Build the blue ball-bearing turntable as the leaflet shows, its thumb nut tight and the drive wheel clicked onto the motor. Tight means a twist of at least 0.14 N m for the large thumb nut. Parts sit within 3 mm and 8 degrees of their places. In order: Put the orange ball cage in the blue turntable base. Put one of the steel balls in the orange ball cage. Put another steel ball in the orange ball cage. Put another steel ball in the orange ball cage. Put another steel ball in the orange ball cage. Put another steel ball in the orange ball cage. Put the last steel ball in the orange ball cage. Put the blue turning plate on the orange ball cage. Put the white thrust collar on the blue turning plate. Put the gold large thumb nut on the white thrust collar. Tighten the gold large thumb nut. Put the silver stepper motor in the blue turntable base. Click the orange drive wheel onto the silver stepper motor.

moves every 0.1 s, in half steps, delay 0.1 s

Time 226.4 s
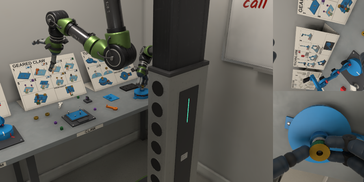C524 R505662630500600500554500584020t500481629i512517631m488518630e543566576 L380582545432556548545583467126t500575645i512426647m488426647e479566481

R500496500501592502500
R500496500500592500500
R500498500500590500500
R501498502502590499500
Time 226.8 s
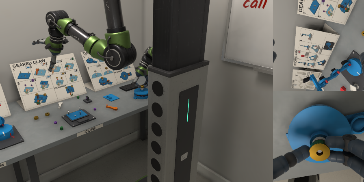C524 R505662631500600499589500545020t500481629i512517631m488518631e547567568 L380582545432556548545583467126t500575645i512426647m488426647e479566481

R500498500503590501500
R500498500503590501500
R500496500501590502500
R501496502500590500500
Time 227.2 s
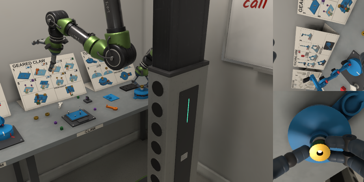C524 R505662631500600500600500494020t500481629i512517631m488518631e550568559 L380582545432556548545583467126t500575645i512426647m488426647e479566481

R500496500500586500500
R500498500502580499500
R500498500503568501500
R500498500503552501500
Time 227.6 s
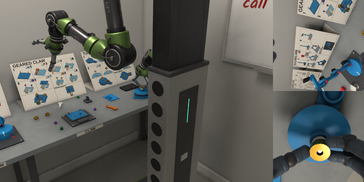C524 R505662631501600500585499447020t500481629i512518631m488518631e553567553 L380582545433556548545583467126t500575645i512426647m488426647e479566481

R500498500501532502500
hold
hold
hold
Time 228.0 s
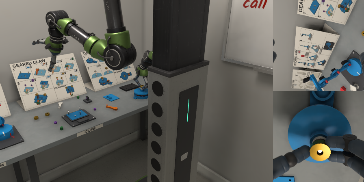C524 R505662631500600500574500432020t500481629i512518631m488518631e554567551 L380582545433556548545583467126t500575645i512426647m488426647e479566481

hold
Rt500502499i500498499m500497498
Rt500499500i500499500m500499500
Rt500498500i500501500m500501500
Rt500497500i500503500m500503500
Rt500496500i500504500m500504500
Rt500496500i500505499m500504499
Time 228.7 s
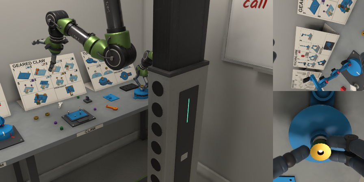C524 R505662632499600500573501432025t500479629i512520631m488521631e554567551 L380582545433556548545583467126t500575645i512426647m488426647e479566481

hold
Rm500501500
R503500497500490500500t500499500
R503500497500470500500
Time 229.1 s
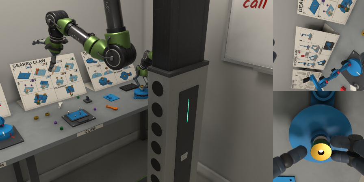C524 R504662632500600500574500432032t500475629i512524630m488524630e554567552 L380582545433556548545583467126t500575645i512426647m488426647e479566481

R503500497499444498500
R499500498500416500500
R499498498500394500500
R499498498501378502500
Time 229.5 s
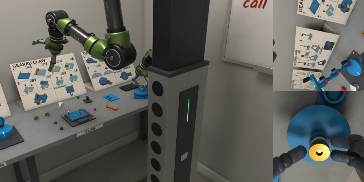C524 R505662631501600500592499461032t500475629i512524630m488524631e553567553 L380582545433556548545583467126t500575645i512426647m488426647e479566481

R499496498501368502500
R499498498501364502500
R499498498498362501500
R502498499498362501500
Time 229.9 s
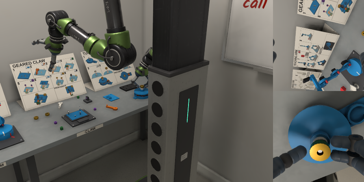C524 R504662631500600501594500535032t500475629i512524630m488524631e549568562 L380582545433556548545583467126t500575645i512426647m488426647e479566481

R502498499497364499500
R504498499499364498500
R503498497499364498500
R503498497499362498500
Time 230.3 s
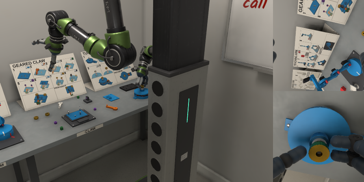C524 R505662631499600501540499591032t500475629i512524630m488524631e543566575 L380582545433556548545583467126t500575645i512426647m488426647e479566481

R503498497499362498500
R504498499501362497500
R504498499500364496500
R504498499501364497500
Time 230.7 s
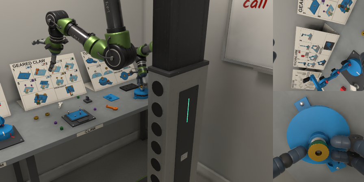C524 R505662631498600501462499593032t500475629i512524630m488524631e538565581 L380582545432556548545583467126t500575645i512426647m488426647e479566481

R502500499501364497500
R504500499499364498500
R503500497501364497500
R502498499501364497500
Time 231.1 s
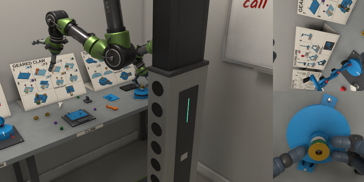C524 R506662631499600500407499538032t500475629i512524630m488524631e536565578 L380582545433556548545583467126t500575645i512426647m488426647e479566481

R501498497502364499500
R502498499502364499500
R502498499502364499500
R502498499502364499500
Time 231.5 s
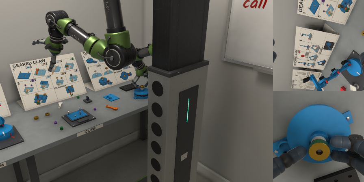C524 R506662631499600499408499460032t500475629i512524630m488524631e541567569 L380582545433556548545583467126t500575645i512426647m488426647e479566481

R500498500502364499500
R500498500503364501500
R500498500503368501500
R499498498501376504500
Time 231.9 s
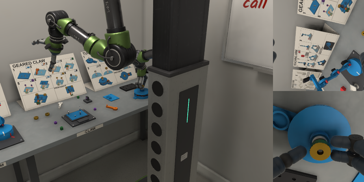C524 R505662631501600499465499406032t500475629i512524630m488524631e550568560 L380582545433556548545583467126t500575645i512426647m488426647e479566481

R499498498501390504500
R500498500501410504500
R501498502503436503500
R501498502
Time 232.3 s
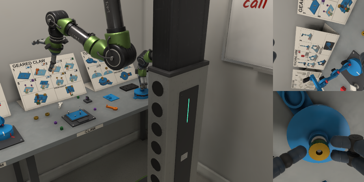C524 R505662631501600499526499403032t500475629i512524630m488524631e555567553 L380582545433556548545583467126t500575645i512426647m488426647e479566481

R500498500503486501500
hold
hold
hold
hold
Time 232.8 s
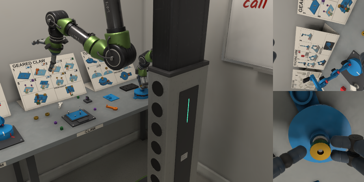C524 R505662632500600500536500407032t500475629i512524630m488524631e555567552 L380582545433556548545583467126t500575645i512426647m488426647e479566481

hold
R502500499
hold
hold
R501500497
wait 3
Rt500505500i500495500m500495500
hold
Rt500505500i500495500m500495500
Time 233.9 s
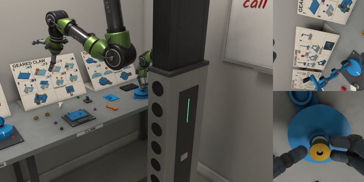C524 R505662631500600500536500407028t500477629i512522630m488522631e555567552 L380582545433556548545583467126t500575645i512426647m488426647e479566481

Rt500505500i500495500m500495500
Rt500505500i500495500m500495500
Rt500501500i500499500m500499500
Rt500502498i500499499m500498498
Rt500504497i500497498m500496497
Rt500505497
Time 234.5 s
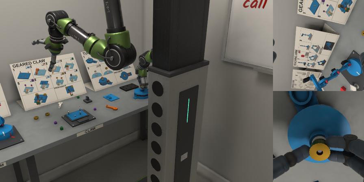C524 R505662631500600500536500407021t500481630i512518631m488518631e555567552 L380582545433556548545583467126t500575645i512426647m488426647e479566481

hold
Rt500505498m500496499
hold
Ri500497499
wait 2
R502498499500512500500
R502498499500528500500
R502498499500552500500
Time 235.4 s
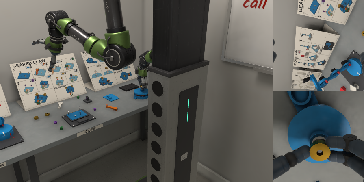C524 R505662631500600500533500405020t500482629i512518630m488518631e555567552 L380582545433556548545583467126t500575645i512426647m488426647e479566481

R502498499500570500500
R502498499500586500500
R501498497500596500500
R501500497500600500500
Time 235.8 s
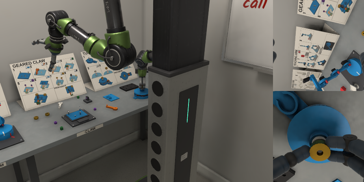C524 R505662631500600499493499400020t500481629i512518630m488518631e554567554 L380582545433556548545583467126t500575645i512426647m488426647e479566481

R501500497502602499500
R501500497502602499500
R499500498500602500500
R500500500498602501500
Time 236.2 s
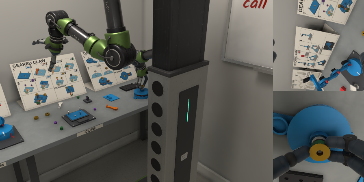C524 R506662631499600500438500421019t500481629i512518630m488518631e549568561 L380582545433556548545583467126t500575645i512426647m488426647e479566481

R500498500498602501500
R499498498497602499500
R499500498497604499500
R499500498497602499500
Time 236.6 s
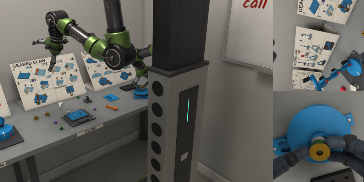C524 R506662631499600500405499470019t500481629i512518630m488518631e542567568 L380582545433556548545583467126t500575645i512426647m488426647e479566481

R499500498498602501500
R499500498500602500500
R499500498498602501500
R499500498498602501500
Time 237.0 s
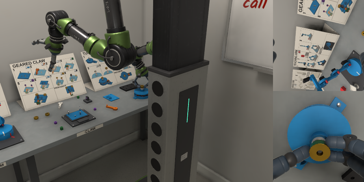C524 R506663631500600501404500529019t500481629i512518630m488518631e537566576 L380582545433556548545583467126t500575645i512426647m488426647e479566481

R499500498499602503500
R497500499499604503500
R497500499498604501500
R497500499498602501500
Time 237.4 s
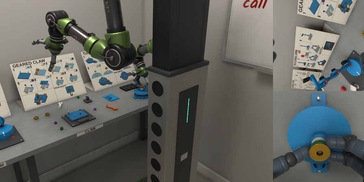C524 R505663630500600501437499578019t500481629i512518630m488518631e536564580 L380582545433556548545583467126t500575645i512426647m488426647e479566481

R499500498498602501500
R499500498501602502500
R497500499501602502500
R497500499500602500500
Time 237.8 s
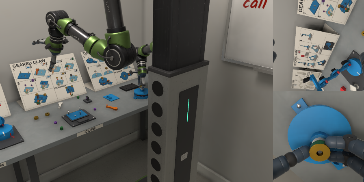C524 R505663630500600500485500599019t500481629i512518630m488518631e538565581 L380582545433556548545583467126t500575645i512426647m488426647e479566481

R498500501498602501500
R500500500498602501500
R500500500501602502500
R500500500501602502500
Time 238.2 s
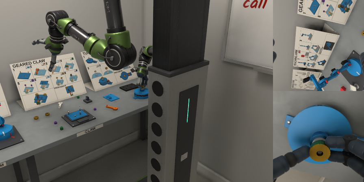C524 R505663630500600500550500587019t500482629i512518630m488518631e542566577 L380582545432556548545583467126t500575645i512426647m488426647e479566481

R498500501501602502500
R498500501500600500500
R500500500500600500500
R500502500500602500500
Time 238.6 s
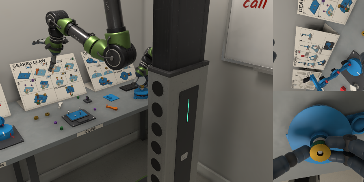C524 R504663631500600500590500544019t500482629i512518630m488518631e546567568 L380582545432556548545583467126t500575645i512426647m488426647e479566481

R502502499501602502500
R503500501503602501500
R503500501503600501500
R503500501502596499500
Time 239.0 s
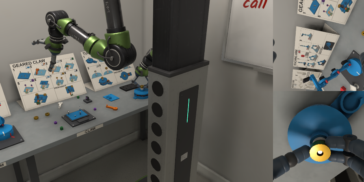C524 R505663631500600500599500486019t500482629i512518630m488518631e550568558 L380582545432556548545583467126t500575645i512426647m488426647e479566481

R502500499500590500500
R502500499500578500500
R502500499501562502500
R500500500503538501500
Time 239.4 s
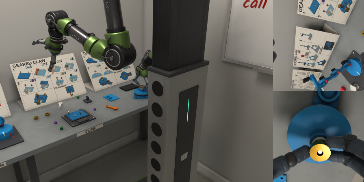C524 R505663631500600499579499439019t500482629i512518630m488518631e553567553 L380582545433556548545583467126t500575645i512426647m488426647e479566481

hold
hold
R502500499500502500500
hold
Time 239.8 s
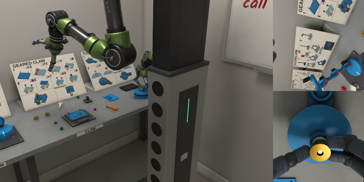C524 R505663631500600500571500430019t500482629i512518630m488518631e554567552 L380582545433556548545583467126t500575645i512426647m488426647e479566481

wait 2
Rt500502499i500498499m500497499
Rt500501500i500499500m500499500
Rt500499500i500501500m500501500
Rt500497500i500503500m500503500
Rt500496500i500504500m500504500
Rt500495500i500505500m500505500
Rm500503500
